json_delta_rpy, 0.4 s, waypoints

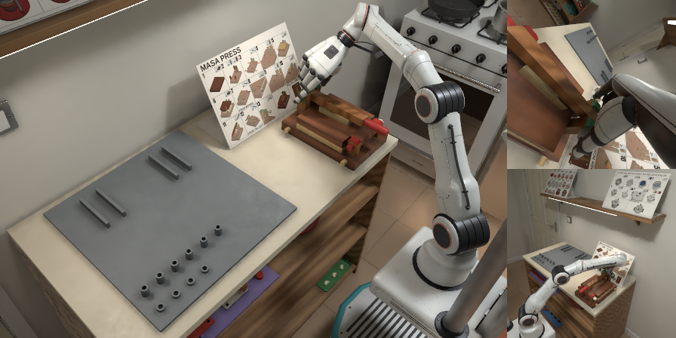R 708 -108 135, 37 8 -93, -7 100 6, 91, tips 21 -11 177, 21 141 179, 9 62 105, -14 56 91, -30 54 82. Base. Camera -102 957 1070, 51 -49 -71, -69 -72 1

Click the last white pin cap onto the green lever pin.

{"arm": {"position": {"x": -8.6, "y": -0.7, "z": 20.5}, "thumb": {"thumb_x": 0.0, "thumb_y": -0.1, "thumb_z": 0.6}, "index": {"index_x": -0.1, "index_y": 3.1, "index_z": -0.7}, "middle": {"middle_x": 0.0, "middle_y": 0.1, "middle_z": 0.4}, "ring": {"ring_x": 0.0, "ring_y": 0.4, "ring_z": 1.8}, "little": {"little_x": 0.1, "little_y": 1.4, "little_z": 3.0}}, "base": {"forward": -0.1, "left": 0.0, "turn_left": 0.0}}
